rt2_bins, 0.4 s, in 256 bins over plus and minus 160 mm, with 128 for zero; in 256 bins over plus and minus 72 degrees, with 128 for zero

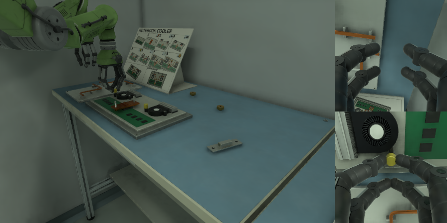R 456 67 43, 0 0 -100, -100 0 0, 9, tips 18 -12 146, 18 13 146, -18 5 146, -18 -6 146. L 460 317 108, 0 0 -100, -12 99 0, 29, tips 18 23 146, 18 -22 147, -18 -23 146, -18 23 146. Base. Camera 89 -707 283, 59 70 -39, 76 -65 -1

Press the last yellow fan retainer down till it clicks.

0 128 128 129 128 128 128 255 128 128 128 128 128 128 128 128 128 128 128 128 128 128 128 128 128 128 196 128 128 128 128 128 128 128 128 128 128 128 128 128 128 128
